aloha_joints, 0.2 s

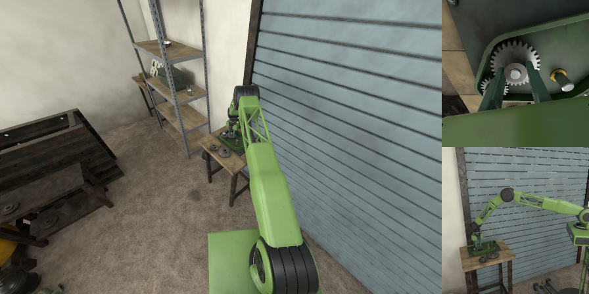R joints 1 73 65 0 42 39, 1075 -10 46, 0 0 -100, -64 -77 0, 39. Torso joints 855. Base. Head -5 46. Camera 21 188 977, 69 -6 -72, -9 -100 0
[0.010, 1.266, 1.142, 0.002, 0.732, 0.679, 0.38, 0.855, 0.000, 0.000, 0.000, -0.087, 0.803]

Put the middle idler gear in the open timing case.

[0.010, 1.267, 1.144, 0.002, 0.730, 0.688, 0.49, 0.855, 0.000, 0.000, 0.000, -0.086, 0.803]
